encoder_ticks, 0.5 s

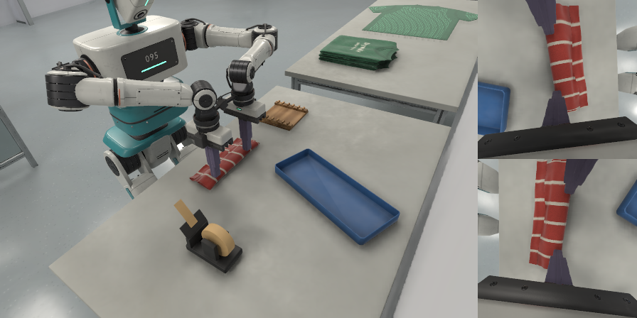R joints 109 19 -114 87 -71 74 145, 490 -81 33, 0 0 -100, 99 11 0, 0. L joints 90 23 -87 90 -90 93 -17, 478 75 34, 0 0 -100, -99 -10 0, 0. Torso joints 301. Base. Camera 1065 -519 659, -57 53 -63, 73 68 -8
3290,2269,752,3042,1246,2895,3702,0,3076,2308,1053,3072,1029,3102,1856,0,301,0,0,2048

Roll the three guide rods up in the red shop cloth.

3307,2292,750,3114,1239,2884,3747,0,3078,2323,1057,3133,1034,3106,1903,0,301,0,0,2048
